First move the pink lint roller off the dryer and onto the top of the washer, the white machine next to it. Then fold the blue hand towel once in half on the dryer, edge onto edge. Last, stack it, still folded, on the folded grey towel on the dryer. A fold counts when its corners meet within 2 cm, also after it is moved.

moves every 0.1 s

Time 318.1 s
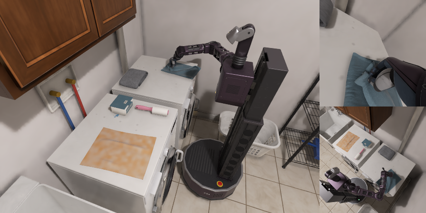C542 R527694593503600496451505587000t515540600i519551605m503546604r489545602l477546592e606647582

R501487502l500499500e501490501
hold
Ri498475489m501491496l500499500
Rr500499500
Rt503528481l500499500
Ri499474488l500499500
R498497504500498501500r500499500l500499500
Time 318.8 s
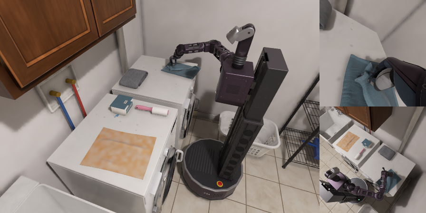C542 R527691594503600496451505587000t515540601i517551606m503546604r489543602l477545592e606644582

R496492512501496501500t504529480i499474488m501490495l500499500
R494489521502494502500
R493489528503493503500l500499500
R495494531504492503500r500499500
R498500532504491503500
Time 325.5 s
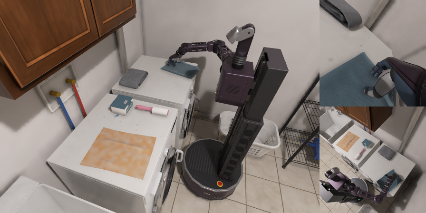C542 R528697607500600500410500544033t513516604i517562605m503562605r490562602l477564592e614644583

R509506525
R507501523
R506499522
R505499521
R505499521
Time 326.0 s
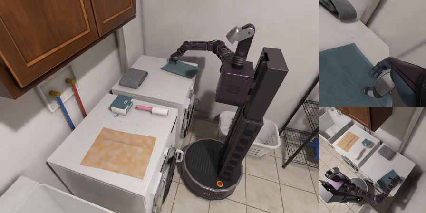C542 R531698619500600500410500544033t513516604i517562605m503562605r490562602l477564592e613645583

R505499520
R505499520
R505498520
R505497521
R505493522
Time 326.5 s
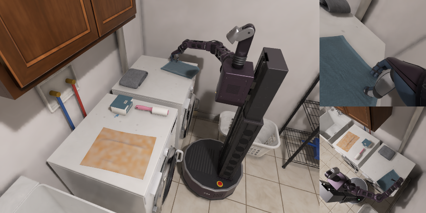C542 R533697629500600500410500544033t513516604i517562605m503562605r490562602l477564592e609646582

R505488521
R505480518
R503473512
R501470505
R499472498
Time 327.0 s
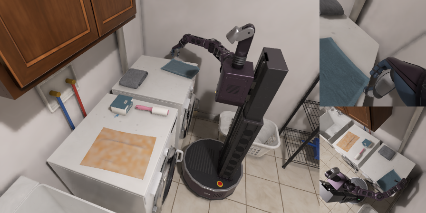C542 R534687636500600500410500544033t513516604i517562605m503562605r490562602l477564592e605644582

R499481496
hold
hold
hold
R496501490500501500500e505498500
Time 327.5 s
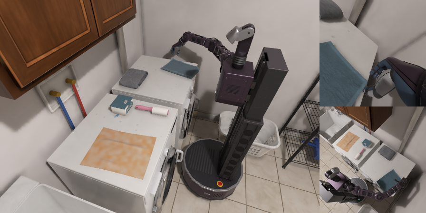C542 R534684635500600500410500544033t513516604i517562605m503562605r490562602l477564592e606642582

R492502479501502500500e510498501
R486504466501503501500e514499501
R483505457501504502500e514499501
R480507450501504502500
R479506448501504502500
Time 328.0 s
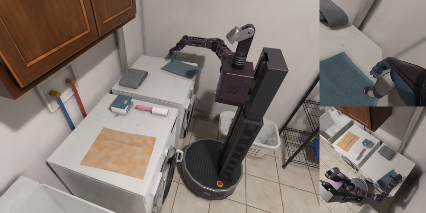C542 R527686618498600502413497549033t513516604i517562605m503562605r490562602l477564592e611642583

R478507449500504502500
R479506452500504502500
R483505460500504501500
R487503469500503501500
R493502482
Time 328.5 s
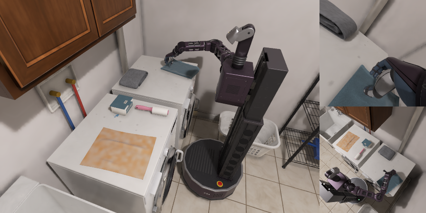C542 R518689599496600503416495554033t513516604i517562605m503562605r490562602l477564592e608643583

hold
hold
hold
R505499510
R510500521500500499500
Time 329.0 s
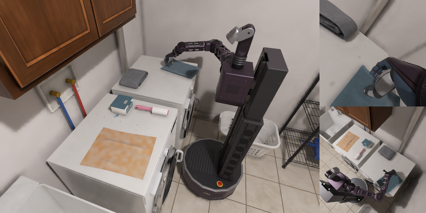C542 R519689600496600503416495554033t513516604i517562605m503562605r490562602l477564592e608643583

R517500536
R521501544499500499500
R523500550499500498500
R523501550499500498500
R523501550499500498500
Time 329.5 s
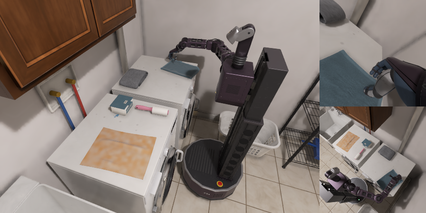C542 R529690622499600501416498554033t513516604i517562605m503562605r490562602l477564592e611643583

R522505546
R517513535
R510521522
R505523510e492505500
R502520503500500499500
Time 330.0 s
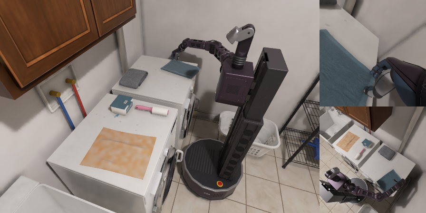C542 R535698635500600500416500554033t513516604i517562605m503562605r490562602l477564592e607646582

R500511500
R500505498
Rt500501500
hold
hold
R500492498i501500500
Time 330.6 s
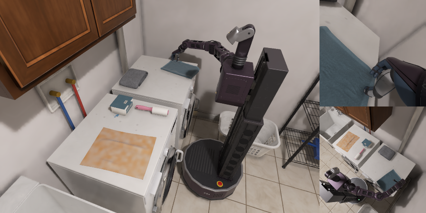C542 R535699635500600500416500554032t512517604i517562605m503561605r490562602l477564592e606646582

R500481497
R499473496
R499472495500499500500
R499481496
R500491498i499500500
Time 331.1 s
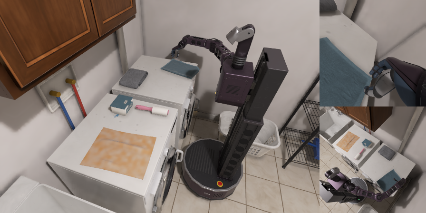C542 R534689634500600500415500553032t512517604i518562605m503562605r490562602l477564592e608643583

hold
hold
hold
R496500489501500500500
R491500479501500501500
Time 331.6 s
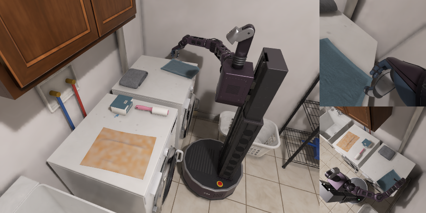C542 R533689633500600500415500553032t512517604i517562605m503562605r490562602l477564592e608643583

R485500466501500501500
R480500458501500502500
R477500452501500502500
R476500450501500502500
R477501449501500502500
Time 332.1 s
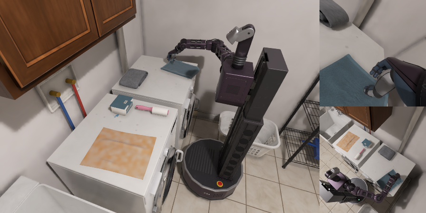C542 R524690612497600502415497553032t512517604i517562605m503562605r490562602l477564592e610643583

R478501452
R481501460501500501500
R486500470e490500499
R493500483500500501500e494497500
R497499492e498498500
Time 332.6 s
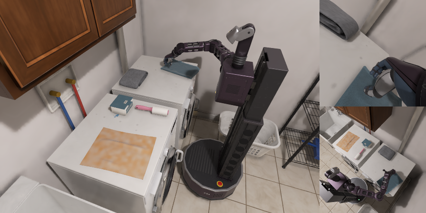C542 R517690598496600503416495553032t512517604i517562605m503562605r490562602l477564592e606643582

hold
hold
hold
R501509499t500503500i500498500m500499500r500498500l500498500
R501518499t501513498i500493499m500497500
R501524500t501506500i500497500m500498500
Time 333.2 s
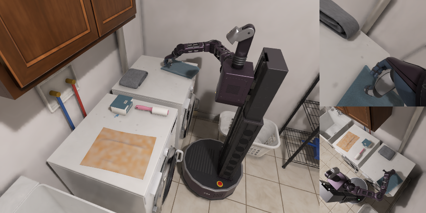C542 R517693598495600503416495553027t513521604i517559605m503561605r490561602l477563592e606644582

R501522500t501515496i500492498m500495499
R501515499t499494501i500503500m500501500
Rm500501500
Rt499489502i500505501
Rt500490502i501503501m500502501
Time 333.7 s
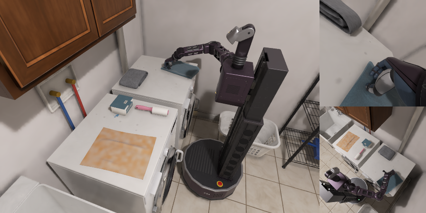C542 R517699598495600503416494553021t513525603i517558604m503558605r490560602l477562592e606646582

Rt500490502i501503501
R500502499t500491501
Rt500491501i500502501m500502501
R501503499
R501503499t500491501
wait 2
R501504499t500491501
Ri500501500
Rt500490501
Rm500502500
hold
Rt500499501i500495500m500496500r500495500l500495500
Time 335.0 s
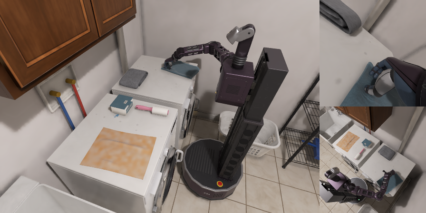C542 R517699598495600503416494553027t513520604i518559606m503559605r490560602l477562592e606646582

Rt500502501i500494500
Rt500503500m500496500r500495500l500495500
Rt500504500i500493500m500495500r500495500l500495500
Rt500505500i500493500m500495500r500495500l500495500
Ri500493499r500495500l500495500
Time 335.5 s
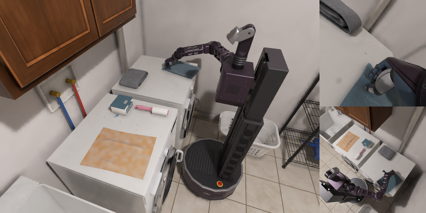C542 R517699598495600503416494553015t512524605i518551606m503552605r490552602l477554592e606646582

Rt500505500i500492499m500495500r500494500l500495500
R500503499t500505500i500493500m500495500r500495500l500495500
Rt500506500m500495500r500494500l500495500
R500504500t500507500i500493499m500495500r500494500l500495500
R500504500t501503500i500492498m500494500r500494500l500495500
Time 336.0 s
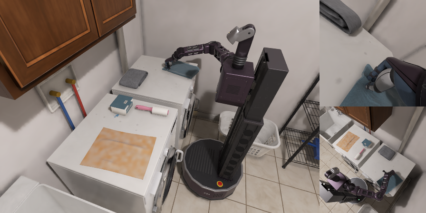C542 R517699598495600503416494553007t512526606i519545606m503546606r489544603l477546592e606646582

Rt501503499m500494500r500494499l500495500
R500504499i499497499m500494500r500495499l500495500
Rt501506499i499496499m500495499l500496500
Rt503523493i498489495m501495497
Rt505537483i497481490m501492494
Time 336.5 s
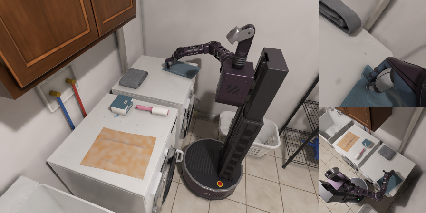C542 R517699598495600503416494553002t511526606i520540605m504542606r489539602l477540592e606646582

Rt508546472i495476485m501489492
Ri494477487
Rt508544473m501488493
Ri495476486
hold
Rt508544473
hold
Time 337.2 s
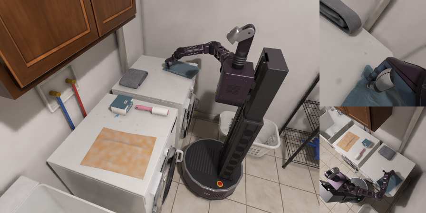C542 R517699598495600503416494553001t511528605i518540605m502543605r489539602l477540592e606646582

hold
R494499501m502487493
R488495503501500500500
R484491504
R484489503501500501500
R490491501
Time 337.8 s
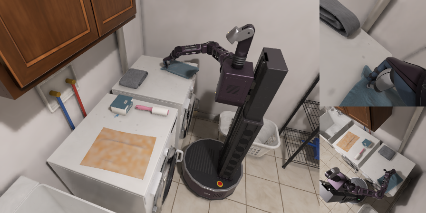C542 R512697599495600504416494553000t511529605i519540605m504543606r489539602l477540592e601646582

hold
hold
R500499499
hold
R494499500501500500500
R485498503501500501500
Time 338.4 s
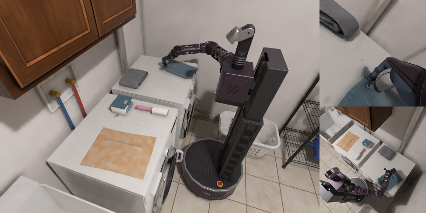C542 R510696600495600504416493553000t511529605i519540605m504543606r489539602l477540592e600646581

R473496506502500502500
R463493508503500504500
R457489507504500505500
R456484505505500506500
R457480503506500507500
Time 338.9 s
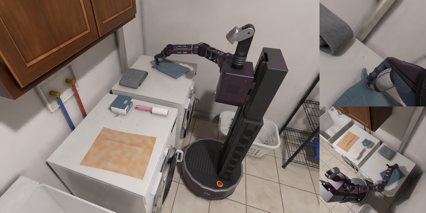C542 R491691603488599509416485553000t511529605i519541605m504543606r489539602l477540592e585648577

R459476502506500509500e466493486
R460474499506500510500
R462472495506499510500
R462474489506497509500
R463475483506496507500
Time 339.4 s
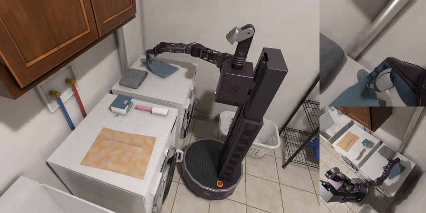C542 R471679602473595517419468549000t511530605i519541605m503543606r489539602l477540592e570645569

R464478477505494506500
R466480471504492505500
R469482466503491504500
R472486463502491502500
R474489460502491502500
